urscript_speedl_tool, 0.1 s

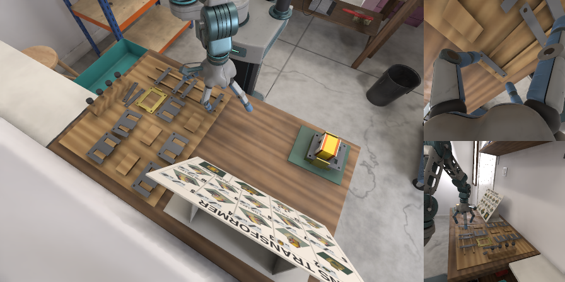R 19 555 431, 0 100 0, 52 0 86, 83, tips 0 -51 157, 124 0 138, 0 51 157, -124 0 138. Base. Camera 617, 1 91 42, 100 -1 0

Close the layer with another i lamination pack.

speedl(in_tool([-0.003, -0.011, 0.041, 0.00, 0.00, 0.00]), a=5)
rq_move(123)
set_thumb([0.000, 0.000, 0.000])
set_index([0.000, 0.000, 0.000])
set_middle([0.000, 0.000, 0.000])
set_ring([0.000, 0.000, 0.000])
set_base([0.000, 0.000, 0.00])
